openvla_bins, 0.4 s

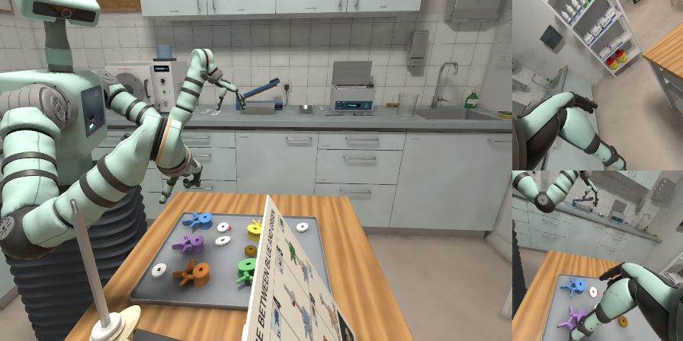R -166 46 651, -31 76 57, 59 -31 74, 61, tips 13 -10 103, 13 89 104, 5 37 62. L -100 -247 1147, 1 93 37, -98 8 -17, 81, tips 13 10 103, 18 -89 104, 3 -90 105. Base. Camera 1305, -1 -93 -37

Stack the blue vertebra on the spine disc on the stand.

136 146 182 127 79 111 192 128 128 128 128 128 128 128 128 128 128 128 128 128 128 128 255 128 128 128 128 128 128 128 128 128 128 128 128
